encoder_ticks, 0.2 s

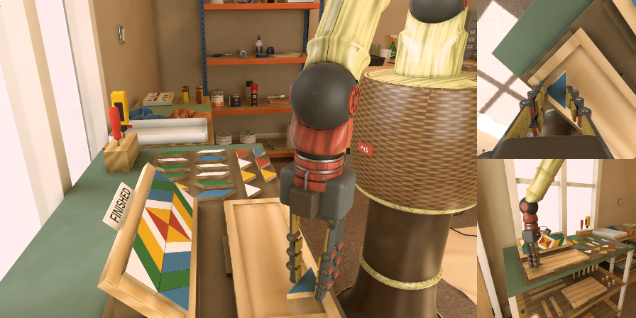R joints -34 46 28 69 0 37 0, 588 375 76, -1 -1 -100, 56 -83 0, 34. Torso joints 373. Base. Camera 837 759 445, -31 -88 -37, -94 34 -1
1663,2566,2367,2838,2044,2471,2047,34,373,0,0,2048

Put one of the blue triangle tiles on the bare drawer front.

1657,2577,2366,2827,2048,2462,2070,29,373,0,0,2048
